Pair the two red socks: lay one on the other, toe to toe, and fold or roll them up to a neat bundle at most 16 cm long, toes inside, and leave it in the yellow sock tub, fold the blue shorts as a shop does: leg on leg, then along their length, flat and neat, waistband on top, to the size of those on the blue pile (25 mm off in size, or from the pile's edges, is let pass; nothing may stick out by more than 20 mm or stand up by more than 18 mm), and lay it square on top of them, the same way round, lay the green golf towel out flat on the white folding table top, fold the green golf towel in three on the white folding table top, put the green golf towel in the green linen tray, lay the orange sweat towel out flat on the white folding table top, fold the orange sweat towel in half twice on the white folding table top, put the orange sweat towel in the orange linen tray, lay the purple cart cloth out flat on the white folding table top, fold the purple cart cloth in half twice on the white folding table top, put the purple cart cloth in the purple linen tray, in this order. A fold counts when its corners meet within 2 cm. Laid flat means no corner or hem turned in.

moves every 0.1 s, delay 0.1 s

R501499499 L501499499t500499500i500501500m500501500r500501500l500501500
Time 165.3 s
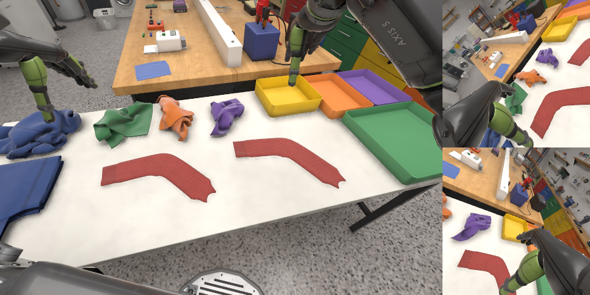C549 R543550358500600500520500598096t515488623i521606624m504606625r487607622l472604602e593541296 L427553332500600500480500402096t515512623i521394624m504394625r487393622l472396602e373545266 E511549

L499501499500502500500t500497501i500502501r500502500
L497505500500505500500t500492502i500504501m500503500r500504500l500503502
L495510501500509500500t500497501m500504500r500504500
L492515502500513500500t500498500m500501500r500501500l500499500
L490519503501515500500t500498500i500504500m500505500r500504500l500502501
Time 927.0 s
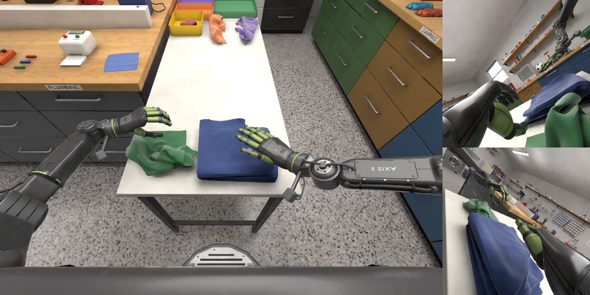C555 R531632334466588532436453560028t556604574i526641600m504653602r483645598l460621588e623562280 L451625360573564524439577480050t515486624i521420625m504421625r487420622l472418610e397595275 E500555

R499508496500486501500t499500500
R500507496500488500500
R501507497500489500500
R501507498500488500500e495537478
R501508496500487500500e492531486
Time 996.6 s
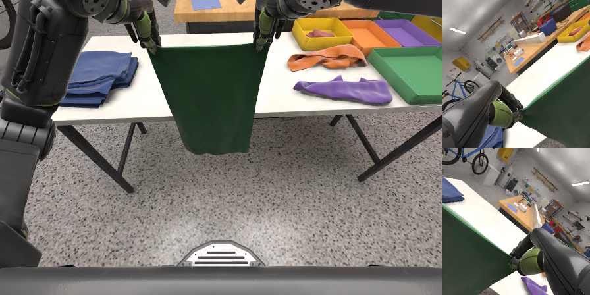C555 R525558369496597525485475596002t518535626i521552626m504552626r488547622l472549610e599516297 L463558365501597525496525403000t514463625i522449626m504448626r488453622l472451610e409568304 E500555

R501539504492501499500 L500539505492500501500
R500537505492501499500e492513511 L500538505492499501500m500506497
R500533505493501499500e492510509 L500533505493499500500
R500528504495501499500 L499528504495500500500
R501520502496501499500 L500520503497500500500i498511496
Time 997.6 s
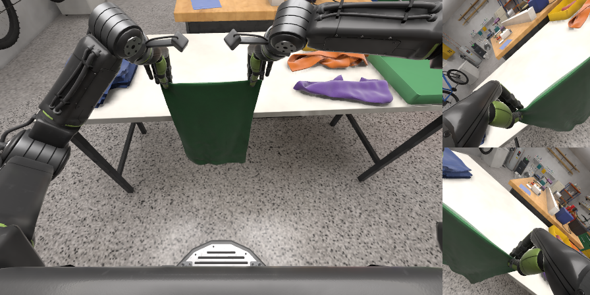C555 R525582371498600508486491599002t518535626i521551626m504552626r488547622l472549610e595525303 L463582369501600509496509400000t514463625i522449626m503449626r488453622l472451610e410577301 E500555

hold
B502500500
B508500500
B516501500
R500501502 L500501502499500500500 B523501500
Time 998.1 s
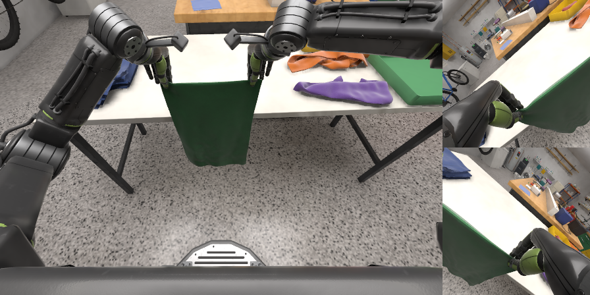C554 R525581372498600509486491599002t518535626i521551626m504552626r488547622l472549610e595525304 L463581369501600510496510401000t514463625i522449626m503449626r488454622l472451610e410577301 E500555

L499501502 B530502500
B536502500
B542502500
B546502500
B550502500
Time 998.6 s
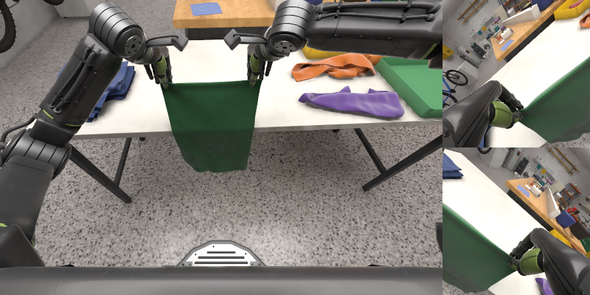C555 R525582372499600509486491599002t518535626i521551626m504552626r488547622l472549610e595525302 L463582369501600509496509400000t514463625i522449626m503449626r488453622l472451610e410577299 E500555

B554502501
B557503501
B557503500
B558503500
B557503500
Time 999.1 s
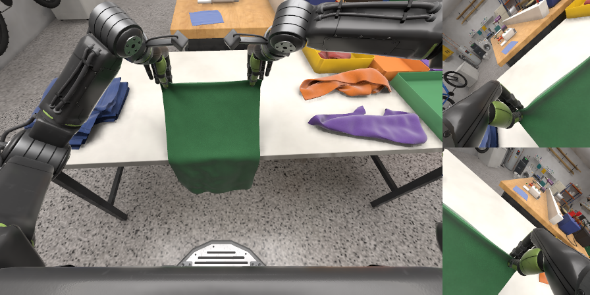C555 R525582371499600508486492599002t518535626i521551626m504552626r488547622l472549610e595525300 L463582369501600508496509400000t514463625i522449626m503449626r488453622l472451610e410577297 E500555

B556503500
B554502500
B551502501
B546502501
B541502500
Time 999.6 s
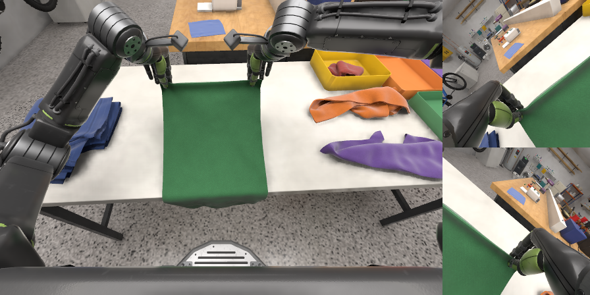C555 R525582371498600508486492599002t518535626i521551626m504552626r488547622l472549610e595524300 L463582368501600508496508400000t514463625i522449626m503449626r488453622l472451610e410577298 E500555

B535502500
B529502500
B523501500
B516500500
B508500500
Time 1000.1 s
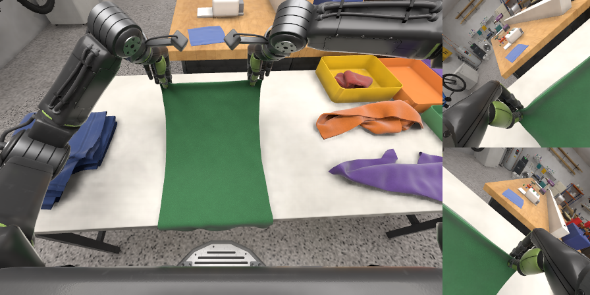C555 R525581371499600508486491599002t518535626i521551626m504552626r488547622l472549610e596524302 L463582368501600509496509400000t514463625i522449626m503449626r488453622l472451610e410577299 E500555

hold
hold
hold
hold
hold
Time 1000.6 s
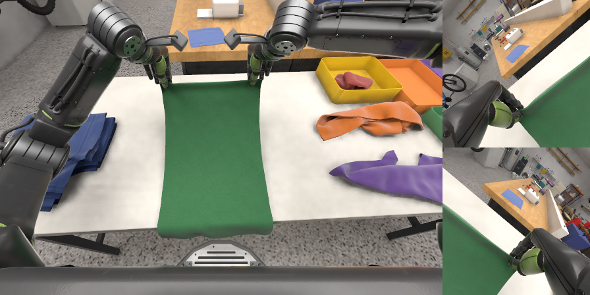C555 R525581371498600509486491599002t518535626i521551626m504552626r488547622l472549610e595524304 L463581369501600509496509400000t514463625i522449626m503449626r488453622l472451610e410577301 E500555

hold
hold
hold
hold
L500499499
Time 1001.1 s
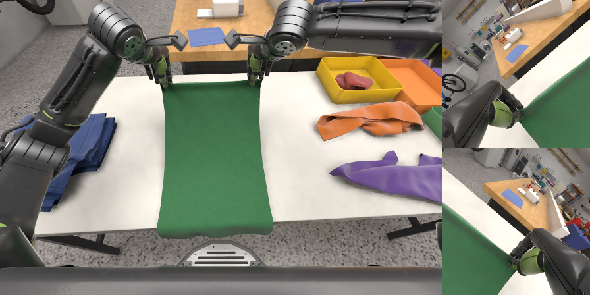C555 R525581371499600509486491599002t518535626i521551626m504552626r488547622l472549610e595525303 L463582369501600509496509400000t514463625i522449626m503449626r488453622l472451610e410577301 E500555

hold
R500502502 L500502502
R501505506 L501504506
R501508510499500500500 L501507510499500500500
R502510513 L501510513
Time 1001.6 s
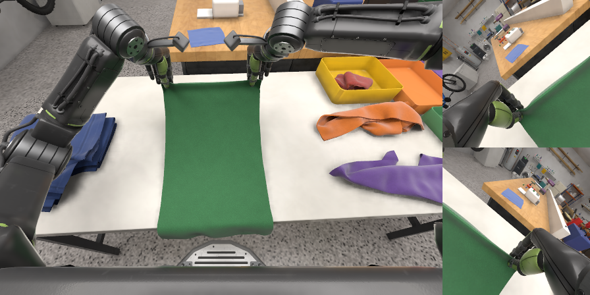C555 R525584374498600508486492599002t518535626i521551626m504552626r488547622l472549610e594526305 L463584371501600508496508400000t514463625i522449626m503449626r488453622l472451610e411578301 E500555

R502512515499500500500 L501512515499500500500
R501514516499500499500 L501513515
R501515517499500499500 L501513516499500501500
R501515516499500500500 L500515516498500501500
R501514516499501500500 L500515516
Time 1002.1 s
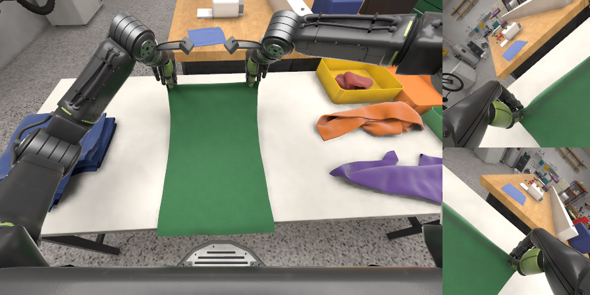C555 R526592383499600505486495599002t518535626i521551626m504552626r488547622l472549610e589532309 L463592380500600505496505400000t514463625i522449626m503449626r488453622l472451610e416578303 E500555

R500514516498501500500 L500514516499500500500
R499515515498500500500e485510508 L499514515499500500500
R500516515e485510507 L499515515499501500500
R500516516499500499500 L499516515498500500500
R500516515498500499500 L499516515498500500500
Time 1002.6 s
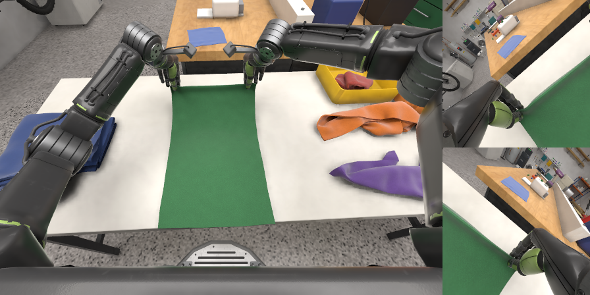C555 R526600391500600502487498599002t518535626i521551626m504552626r488547622l472549610e583536312 L463600388500600502496502400000t514464625i522449626m503449626r488453622l472451610e419578304 E500555

R500515515498500500500 L499514515499500500500
R500516514498500500500 L500515514498500500500
R500514512498500500500 L499514513
R500511510 L500512511499500500500
R500508507500500500500 L500508508499500501500
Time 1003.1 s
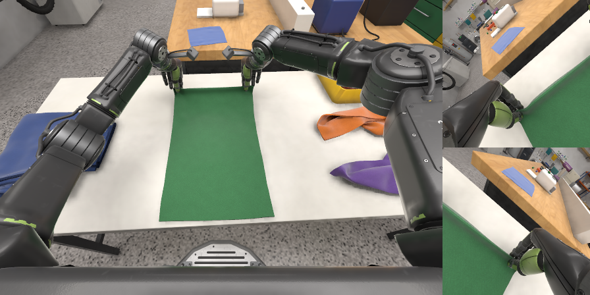C555 R525608399500600497487503599002t518535626i521551626m504551626r488547622l472549610e574544315 L463608396500600498496498400000t514464625i522449626m503449626r488453622l472451610e425578307 E500555

R500505504 L500504505
R500501502500500500500 L499502501500500500500
L500500499
R501499498
hold
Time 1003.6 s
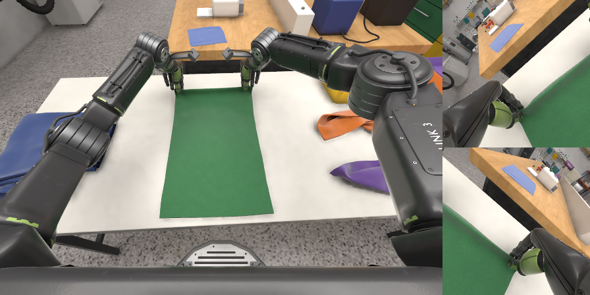C555 R525611401500600497487503599002t518535626i521551626m504551626r488547622l472549610e570547316 L463611398500600497496497400000t514464625i522450626m503449626r488454622l472451610e428577308 E500555

hold
hold
R500500500 L500500500
R501502500 L500503501
R501505501 L500505501
R501506502500500499500 L500506501
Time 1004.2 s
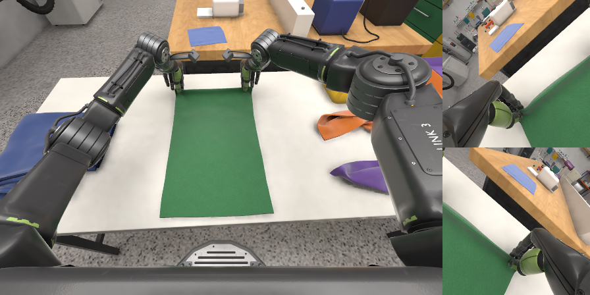C555 R525612402500600497487503599002t518535626i521551626m504551626r488547622l472549610e570547316 L463612399500600497496497400000t514464625i522450626m503449626r488453622l472451610e429577308 E500555

R500507501 L499507502
R500507501 L499508503
R501508502 L500508503
R501507502500500500500 L500508503
R501507501 L500507502
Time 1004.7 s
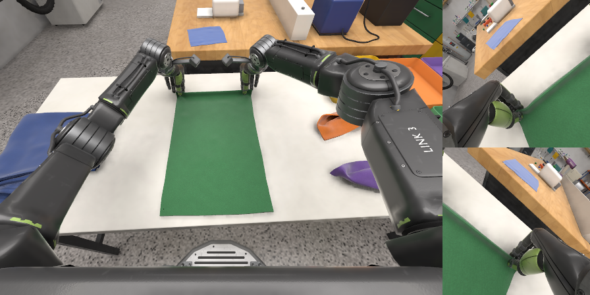C555 R525616404501600496487504599002t518535626i521551626m504551626r488547622l472549610e567551316 L463617401500600497496497400000t514464625i522450626m503449626r488454622l472451610e431578309 E500555

R501505501 L500506501
R501503500 L500503500
R501502499 L500502500m501506498
hold
Lt503481494
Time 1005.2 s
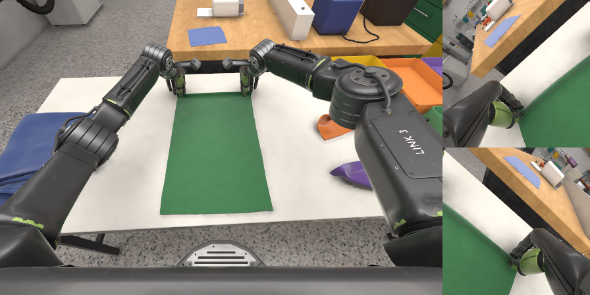C555 R525619405501600496487504599002t518535626i521551626m504551626r488547622l472549610e565553316 L463619402500600497496497400000t514464625i522450626m504449626r488454622l472451610e432578309 E500555

hold
hold
R500500500t499520494i499491497m500496498r500501500l500501500 L500500500t503483494i498509496m501505497r500499500l500499500
R500500502t498513496i500497499m500500499r500504500l499505500 L500500501t502489496i498504498m500501498r500495500l499496500
R500500503t497500498i500505499m500509500r500514501l499513500 L500500503t501502499i499491500m500490500r500486500l499487500
R500501504t497502498i500506500m500505499r500508500l500506500 L500500505t501500499i499494499m500494499r500492500l500493500
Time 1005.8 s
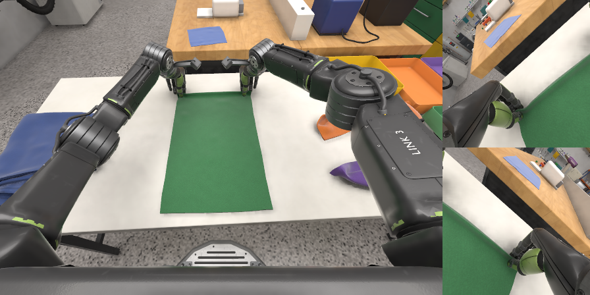C555 R525619406501600496487504599003t518534626i521552626m504553626r488549621l472552610e563554317 L463619403500600497496497400000t514463625i522448626m504448626r488451622l472449609e433577310 E500555

R500501505t497490498i500518499m500513499r500515500l500517500 L500500505t502514500i499483500m500481500r500486500l500482500
R499500505t497497499i500511499m500505500r500504500l501505499 L501499505t501506500i499492500m500494500r500495500l501494500
R499500504t498484499i500516499m500514500r500510500l500511500 L501499505t501518499i500485500m500486500r500486500l501486500
R499500503t498491499i500503500m500505500l501505499 L501499504t500510499i500497500m500498500r500493500l501496499
R500500502t499483498i500509500m500512500r500513500l500512500 L501499502t501517499i500490500m500490500r500490500l501489500
